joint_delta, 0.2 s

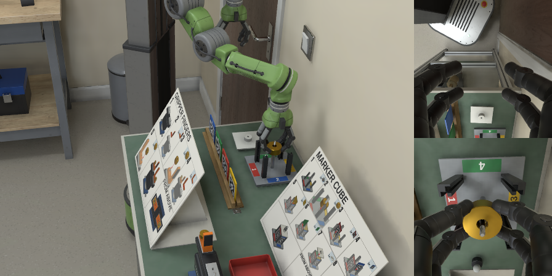R joints 29 7 33 58 138 122 79, 485 -425 902, 0 0 -100, 87 50 0, 21, tips 19 -18 146, 18 19 145, -18 23 146, -18 -23 146. L joints -58 -55 87 82 64 -153 -30, 227 -37 1041, 0 0 -100, 88 47 0, 49, tips 18 33 146, 18 -33 146, -18 -33 146, -18 33 146. Torso joints 832. Base. Camera 697 -1882 2025, -23 76 -60, 95 30 2

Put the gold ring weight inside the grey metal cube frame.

R499502494499504492505485t498519492i507470485m507465482r507537480 L500500500501500500500499t500500500i500500500m500500500r500500500
